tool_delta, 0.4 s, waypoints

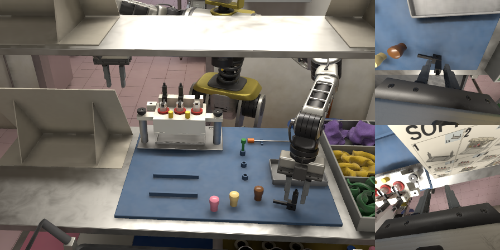R -239 526 1075, 0 100 0, -100 0 7, 36. L 278 700 725, -6 98 -16, 94 0 -33, 32. Base. Camera 1637, -1 54 84, 100 2 0

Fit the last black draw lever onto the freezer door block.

R500500500500500500500 L500501500500500500468 B500500500
